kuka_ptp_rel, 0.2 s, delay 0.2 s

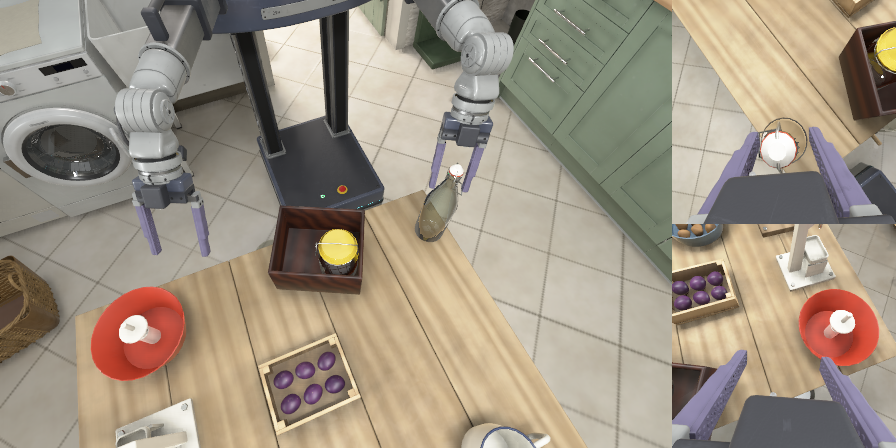R joints 24 76 102 0 -57 0, 695 -464 232, 49 -23 -84, -42 -91 0, 80. L joints -5 109 109 11 -68 -28, 750 63 214, 35 -21 -91, -52 -86 0, 54. Torso joints 743. Camera 1039 -286 785, -45 16 -88, 37 93 -2

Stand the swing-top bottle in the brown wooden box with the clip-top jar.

L: PTP_REL {A1 0.89, A2 -7.2, A3 -7.2, A4 2.88, A5 3.53, A6 -2.17}
